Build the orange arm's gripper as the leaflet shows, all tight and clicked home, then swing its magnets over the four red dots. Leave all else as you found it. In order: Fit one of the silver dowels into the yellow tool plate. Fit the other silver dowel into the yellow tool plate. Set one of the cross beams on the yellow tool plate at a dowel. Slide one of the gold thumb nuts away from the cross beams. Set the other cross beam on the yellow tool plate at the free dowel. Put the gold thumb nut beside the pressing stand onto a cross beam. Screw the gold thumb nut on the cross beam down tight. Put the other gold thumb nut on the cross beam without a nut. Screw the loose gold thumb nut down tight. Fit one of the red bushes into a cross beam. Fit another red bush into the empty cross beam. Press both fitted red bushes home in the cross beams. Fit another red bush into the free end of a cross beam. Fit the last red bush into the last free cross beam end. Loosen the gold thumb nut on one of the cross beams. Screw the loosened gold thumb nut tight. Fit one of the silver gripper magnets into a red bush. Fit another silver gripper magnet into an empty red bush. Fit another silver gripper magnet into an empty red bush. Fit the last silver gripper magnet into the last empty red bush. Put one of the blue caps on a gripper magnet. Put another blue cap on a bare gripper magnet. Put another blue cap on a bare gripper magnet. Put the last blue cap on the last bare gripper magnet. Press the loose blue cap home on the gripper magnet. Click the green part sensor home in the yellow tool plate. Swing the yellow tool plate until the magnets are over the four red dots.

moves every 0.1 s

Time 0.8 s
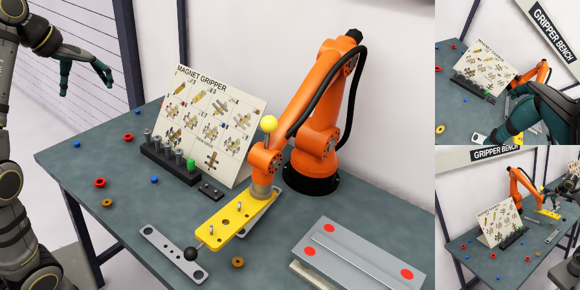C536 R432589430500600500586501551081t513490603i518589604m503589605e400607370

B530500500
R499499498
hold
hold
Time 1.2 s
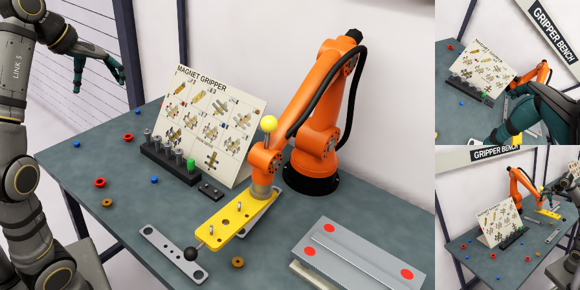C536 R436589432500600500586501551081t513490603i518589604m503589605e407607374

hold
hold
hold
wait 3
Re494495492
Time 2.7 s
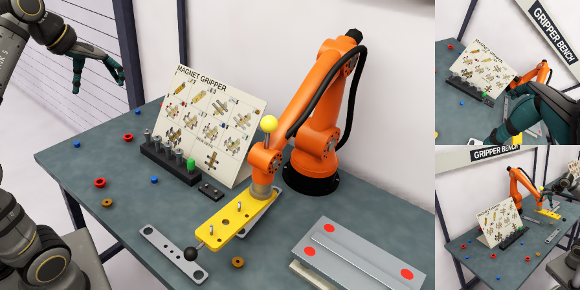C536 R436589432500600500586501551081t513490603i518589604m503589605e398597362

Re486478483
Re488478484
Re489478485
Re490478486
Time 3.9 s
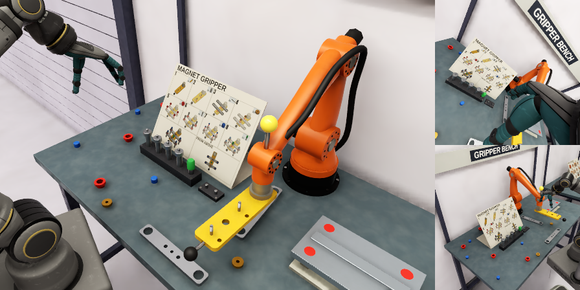C536 R436589432500600500586500551081t513490603i518589604m503589605e390580352

hold
hold
R507505502t500503501i500497501m500497500
R513511504500499500500t500508501i500491501m500491500
R521521506500498500500t500512501i500489501m500488500
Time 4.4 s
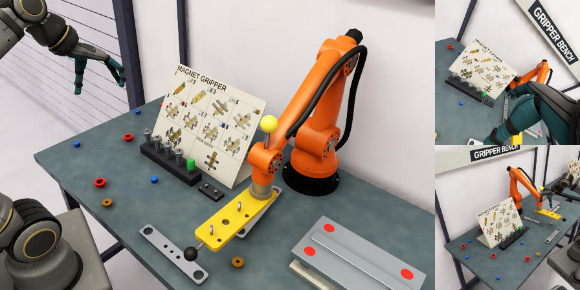C536 R436590432500600500586500551081t513491604i518588605m503588605e390580352

R526528507500497500500t500512500i500488500m500488500
R531535508500496500500t500511500i500490500m500488500
R535539509500495500500t500511500i500489500m500488500
R536543509500495500500t500514500i500489500m500488500
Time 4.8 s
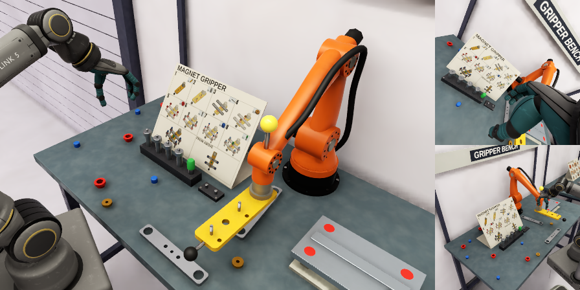C536 R445599435500600499584501554056t513505605i518573606m503573605e392579353

R536545510500495500500i500489500m500489500
R535545510501496500500t500509499i500495499m500497499
R534542510501496500500t500499500i500498500m500499500
R530536509501496500500t500499500i500499500m500499500
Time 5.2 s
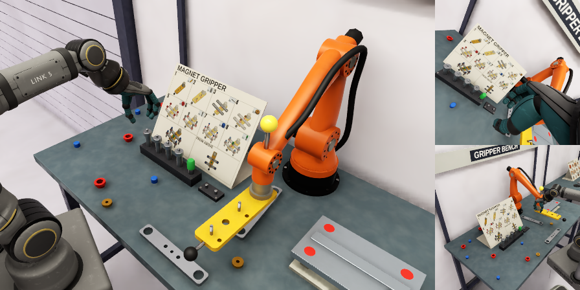C536 R458616439499600499581501559033t513517604i518562605m503563605e396577356

R525530508500496500500t501511497i500490498m500494499
R519523506t500501500i500498500m500498500
R514517505t500507499i500495499m500498499
R509510502t499496501i500504501m500501501
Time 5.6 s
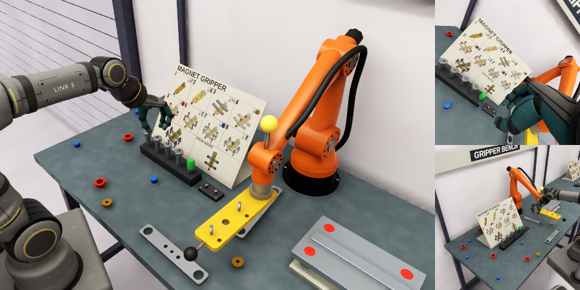C536 R464625441499600499579501562026t513521604i518558605m503560605e400576360

hold
R502501500
hold
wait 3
R502499500
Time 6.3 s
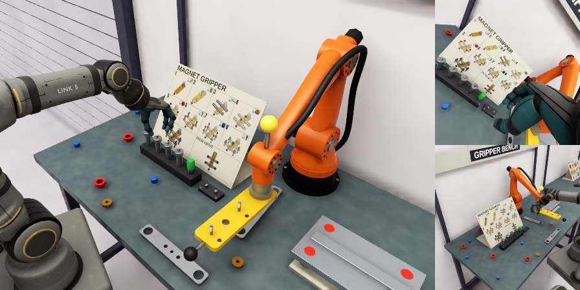C536 R465626441499600499579501562029t512518604i518560605m503561605e400576360

hold
hold
hold
R505505502500499500500t500502500i500497500m500497500
R510512504500498500500t501504500m500498500
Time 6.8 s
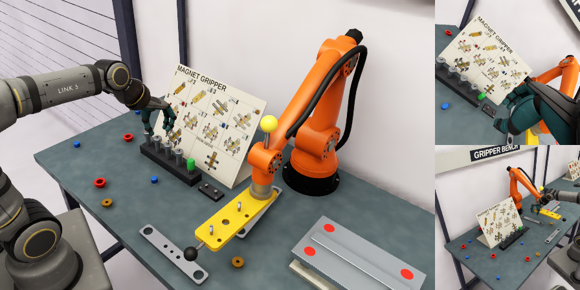C536 R466626442499600499579501562029t512518604i518560605m503560605e400576361

R516521507500497500500t501513497i500492498m500495498
R521527509500497500500t500502500i500498500m500498500
R525533510501497500500t501509498i500493499m500496499
R528538510501496500500t500495502i500503501m500501501
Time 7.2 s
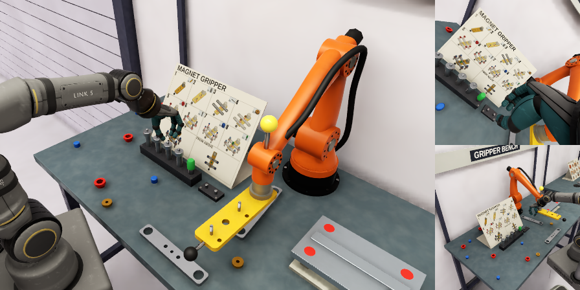C536 R472634444499600499576501565017t513525603i518555605m503556605e405575366

R530542510500496500500
R531544510500496499500
R531544511500496499500
R530543512501496499500
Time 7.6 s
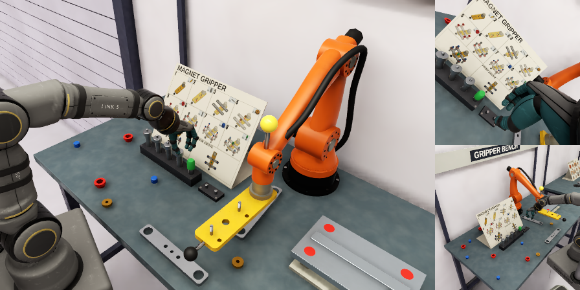C536 R481648448499600499573501568023t513522605i518557605m503557605e414575375

R530544514501496500500
R530545515501496500500
R528546514500497500500
R524546511500497500500
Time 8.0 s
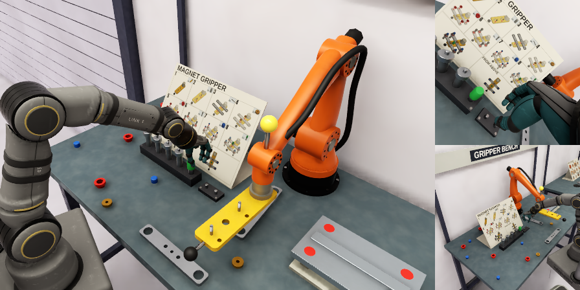C536 R491663453499600499570501571023t513522605i518557605m503557605e425579386

R518542508
R512537505
R507528503501500499500
R504520502
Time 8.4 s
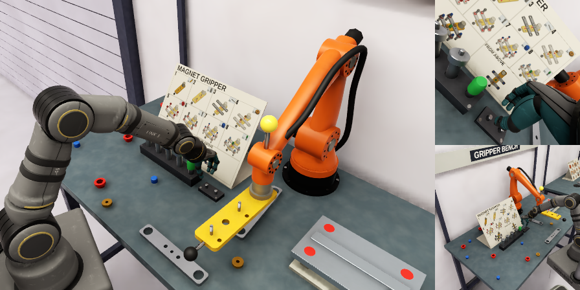C536 R496676455499600499569501573023t513522605i518557605m503557605e434584391

R502511501
R501505500
hold
hold
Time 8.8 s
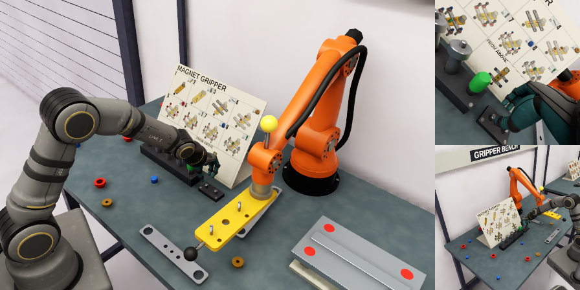C536 R496679456500600500569500572023t513522605i518557605m503557605e435585392

hold
R500502499
R500505499
R500509499
R500512500
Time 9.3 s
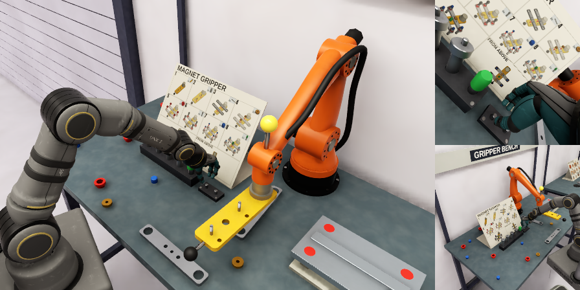C536 R496680455500600500569500572023t513522605i518557605m503557605e436585392

R499514500
R499515500
R499513500
R500511500
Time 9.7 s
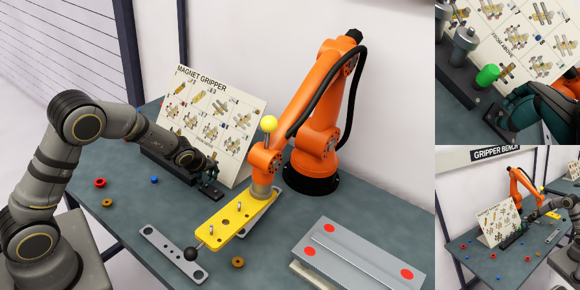C536 R496685456500600500569500572023t513522605i518557605m503557605e438587393

R500507499
R500505499
hold
hold
